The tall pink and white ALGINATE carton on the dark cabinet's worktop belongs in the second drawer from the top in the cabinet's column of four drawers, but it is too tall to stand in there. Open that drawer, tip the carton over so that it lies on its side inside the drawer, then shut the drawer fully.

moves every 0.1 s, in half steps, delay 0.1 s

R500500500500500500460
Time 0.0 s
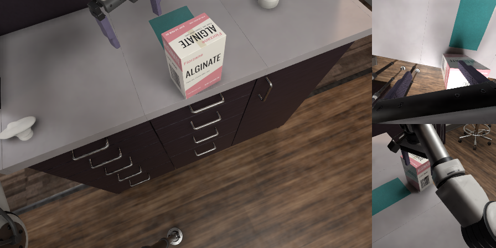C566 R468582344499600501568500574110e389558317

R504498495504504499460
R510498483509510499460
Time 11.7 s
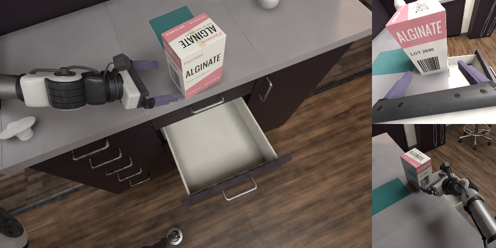C566 R480615334575550544551500414110e347569298

R501500502
R511498509
R524496519
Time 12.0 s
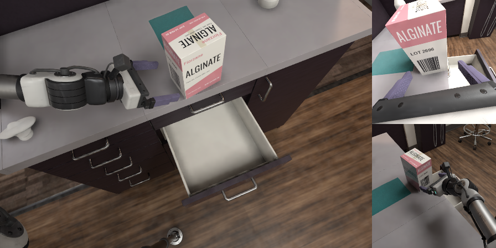C566 R480615334575550544551500414110e347569298

R537496527
R544496530e545496534
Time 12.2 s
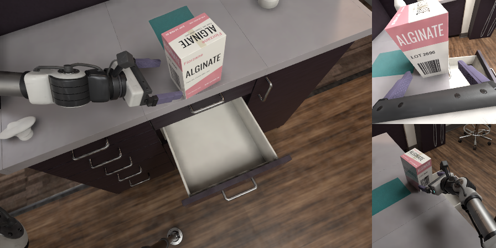C566 R482615336575550544551500414110e350569301

R548496529e548494535
R547496527e548498532
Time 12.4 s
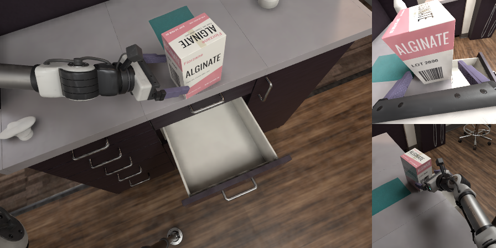C566 R486615339575550544551500414110e354569304

R541496525e539500526
R531496519
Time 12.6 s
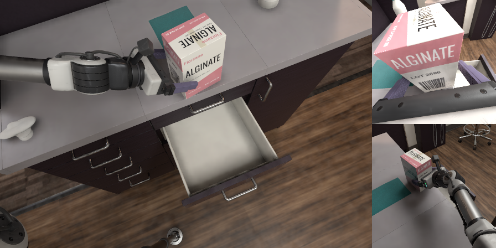C566 R492614343575550544551500414110e360568308

R517496510
hold
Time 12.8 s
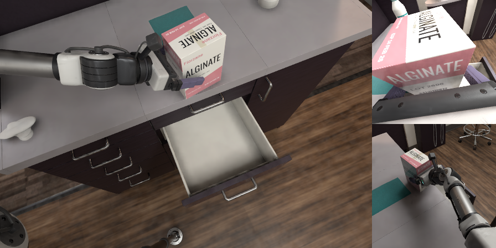C566 R496614345575550544551500414110e363568310

hold
R500500500500500500460
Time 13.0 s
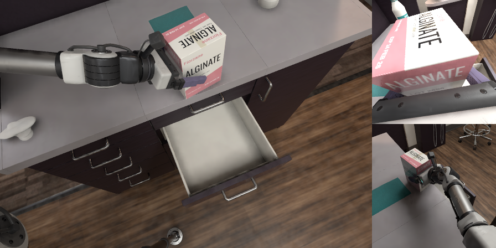C566 R496613345575550544551500414110e364568311

R500500500500500500460
R500500500500500500460
R500500500500500500460
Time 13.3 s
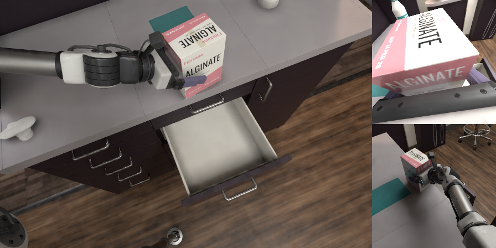C566 R497613345575550544551500414110e364568311

R500500500500500500460
R502500499500500500490
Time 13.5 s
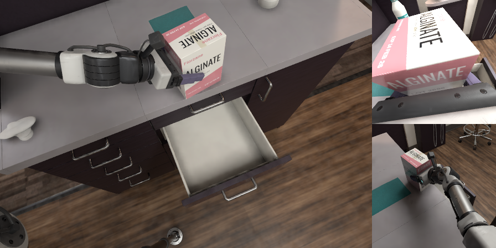C566 R496613346575550544551500414089e364568311

R502498499500500500490
R502488499500500500490
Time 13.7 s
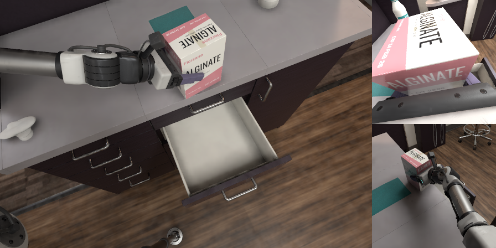C566 R496613346574550545551500414088e364569311

R500474500e496494495
R498456501e490506497
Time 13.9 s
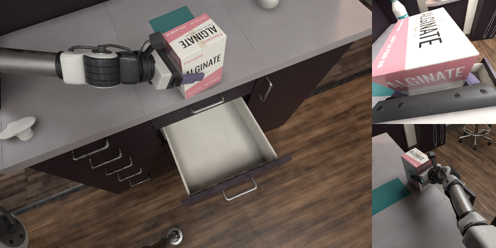C566 R497613345574550544551500414088e364568311

R497444500e490516500
R500448500e494506499
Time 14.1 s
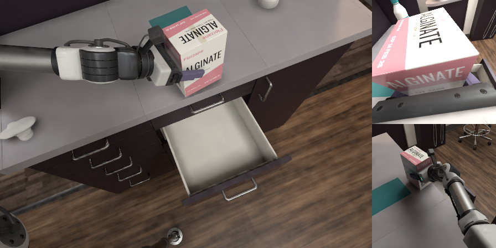C566 R497610345574551544551500414088e363568310

R500464500e499494496
R500480500e499492496
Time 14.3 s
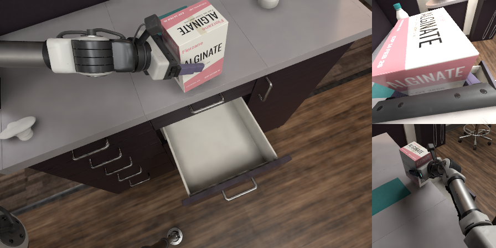C566 R496603345574551544551500414088e363568310

Re499498498
hold
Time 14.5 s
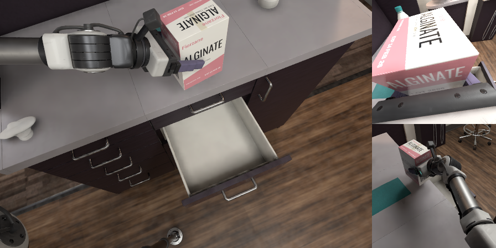C566 R497601345574550544551500414088e363567310

hold
R503496490496500505500e508500504
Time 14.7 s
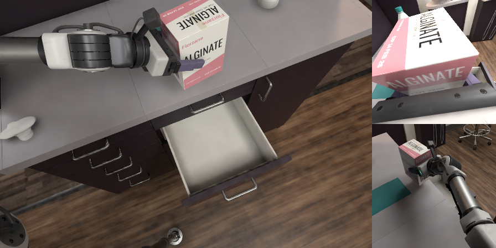C566 R497601345574550544551500414088e363567310

R507494480493502515500e520498510
R512490469489504523500e536498518
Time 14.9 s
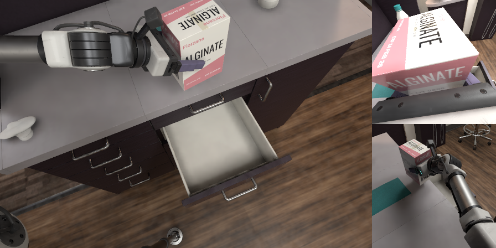C566 R497601345573552544551500414088e364567310

R516488461487504529500e549502526
R517488455485506531500e562498527
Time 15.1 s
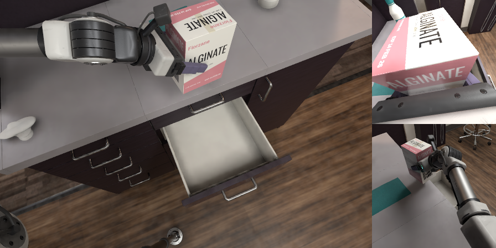C566 R498600340567563539550501413088e367567312

R519490454484506532500e564482520
R517490455485504533500e573486521
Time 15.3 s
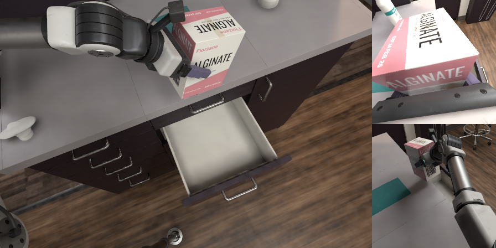C566 R500599335560573533548501412088e373567315

R517492455486504532500e577492520
R515496457485504531500e583504521
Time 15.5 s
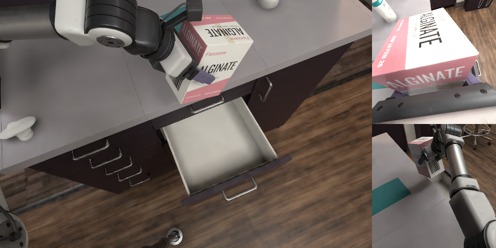C566 R502598330550582527546502411088e381565317

R515502459485504533500e582500517
R516508458485506533500e585498512
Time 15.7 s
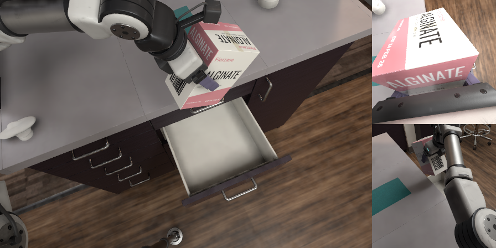C566 R504598326540589521544502410088e390565319

R518512460485504533500e587510511
R516520461484504532500e585514507
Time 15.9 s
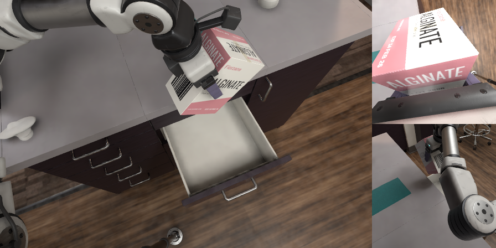C566 R506600321528595515542502409088e399564321

R516528464485504533500
R516538464485504533500
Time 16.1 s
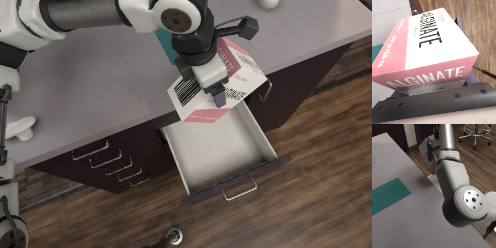C566 R507602318519598509541501409088e409566322

R517550465486504532500
R517568473486502532500e571514492
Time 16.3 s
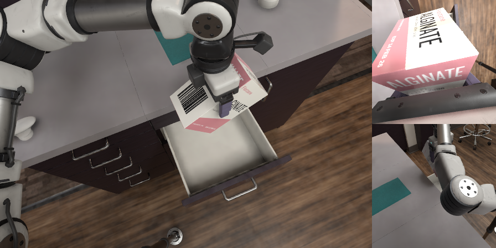C566 R510607313503600502539500408088e417566321

R515584477486502532500e574528493
R516596481487502529500e568542495
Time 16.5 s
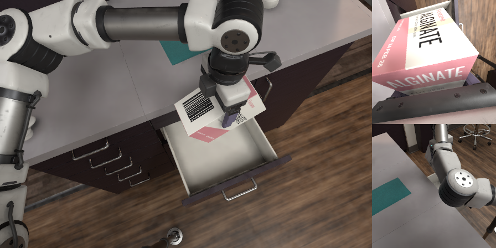C566 R511616310490599496538500408088e425568321

R515602487489502525500
R514606492491500524500e562544490
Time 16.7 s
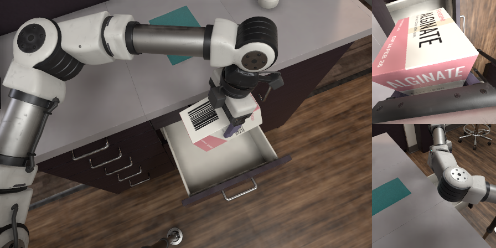C566 R513624309482598493538500407088e433573320

R512606493492500523500e563538484
R514604492493500520500e560550483
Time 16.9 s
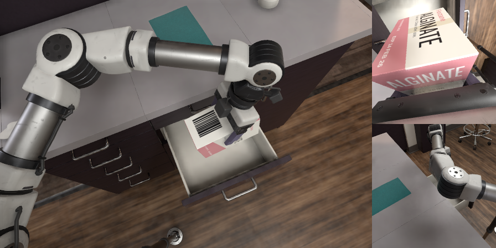C566 R515639308470595488538500407088e440578319

R514604492493500520500e560564481
R511604495493502518500e552564479
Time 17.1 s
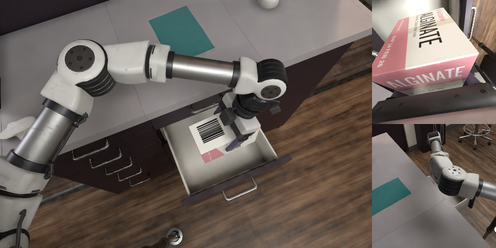C566 R516651307463592485538500407088e446583318

R508602494495502514500
R505600496496500508500
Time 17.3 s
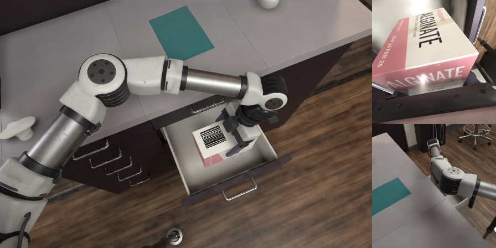C566 R517663306457589483537500407088e453591315

R503598498498500504500
R502592499
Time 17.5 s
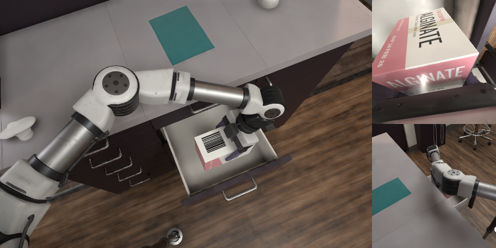C566 R518674306454587481537499407088e456598313

R502584499
R500564500
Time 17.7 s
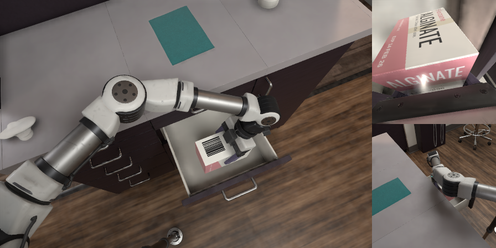C566 R518684306454587481537500407088e458604312

R500544500
R500528500
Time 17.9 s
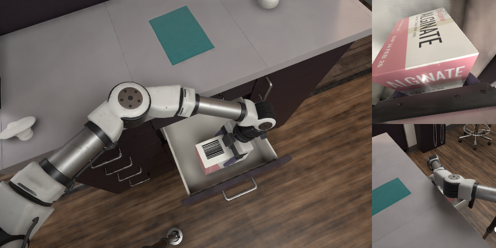C566 R518690306454587481537500407088e460608310

R500520500
R501508502
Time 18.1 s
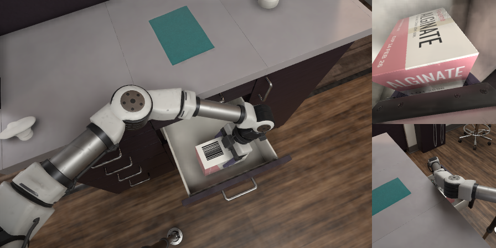C566 R518694306454587482537500407088e460610309

hold
R500502500
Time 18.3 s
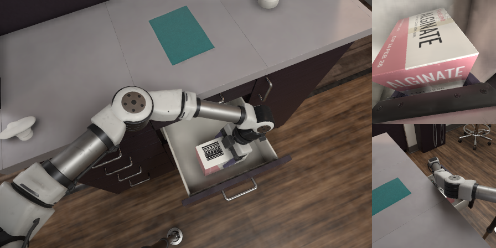C566 R518694306454587482537500407088e460611309

hold
R500504500498500501522
hold
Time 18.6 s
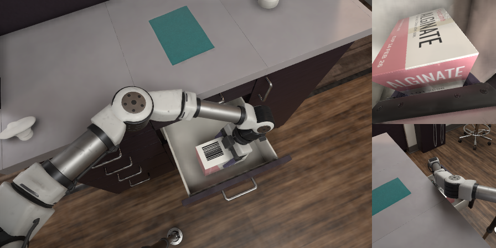C566 R518694306454587482537500407088e461611309

hold
hold
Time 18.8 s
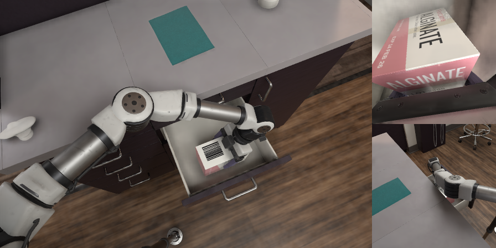C566 R518695306454587482537500407095e461611309

hold
hold
R500496500
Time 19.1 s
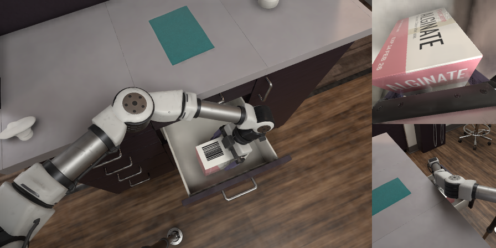C566 R518695306454587482537500407110e461612309

R500482500
R500462500
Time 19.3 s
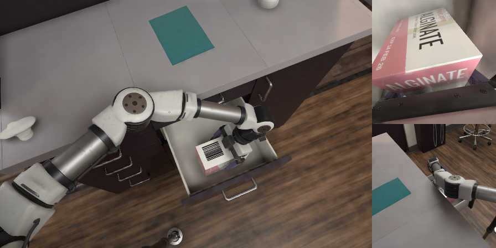C566 R518695306454587481537500407110e461611309

R500436500
R498414501
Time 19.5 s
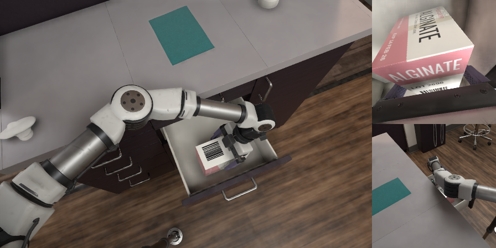C566 R518691306454587481537500407110e460609310

R498404494503500500500
R497404485507500502500
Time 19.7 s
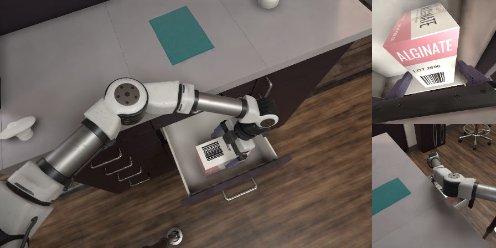C566 R518684306454587481537500407110e458604311

R488418459515500507500
R482438434525500511500e509440491
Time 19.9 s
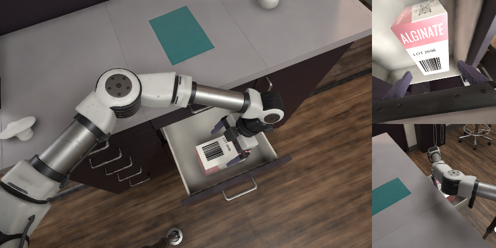C566 R517671304453587484537502407110e457598313

R476458416531500515500e530430473
R474470410533500515500e539432462
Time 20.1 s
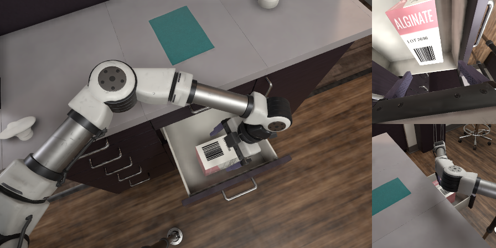C566 R515664297450586492537512408110e458591312

R474476410535498514500
R474476410535498514500
